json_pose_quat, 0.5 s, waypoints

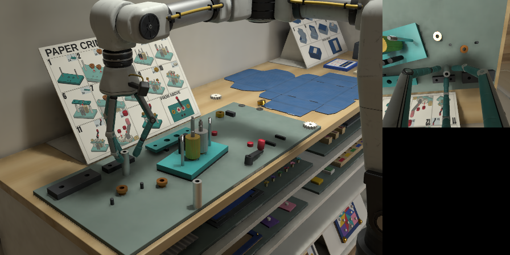R 524 200 63, 0 0 -100, 54 84 1, 31, tips 0 -22 199, 20 11 199, -18 11 200. Base. Camera -152 692 485, 63 -66 -40, -72 -69 -1
{"arm": {"position": [0.524, 0.200, 0.063], "rotation": [0.002, 0.284, 0.959, 0.002], "gripper": 0.031, "thumb": [0.000, -0.022, 0.199], "index": [0.020, 0.011, 0.199], "middle": [-0.018, 0.011, 0.200]}, "base": [0.000, 0.000, 0.000]}

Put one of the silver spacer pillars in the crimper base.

{"arm": {"position": [0.524, 0.200, 0.064], "gripper": 0.014, "thumb": [0.000, -0.014, 0.199], "index": [0.012, 0.007, 0.199], "middle": [-0.009, 0.005, 0.199]}, "base": [0.000, 0.001, 0.000]}
